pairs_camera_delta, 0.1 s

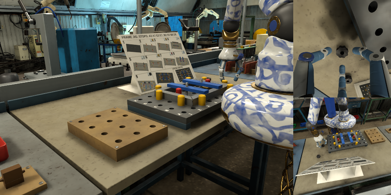R 394 -95 1132, 2 96 29, -96 -6 26, 62, tips 0 -39 147, 34 19 146, -33 20 147. Base. Camera 298, -2 -96 -29

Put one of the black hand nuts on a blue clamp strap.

position x=+0 y=+1 z=+0 rotation rx=+0.0 ry=+0.0 rz=+0.0 grip=+1 thumb thumb_x=+0 thumb_y=+0 thumb_z=+0 index index_x=+0 index_y=+0 index_z=+0 middle middle_x=+0 middle_y=+0 middle_z=+0 | base forward=+0 left=+0 turn_left=+0.0
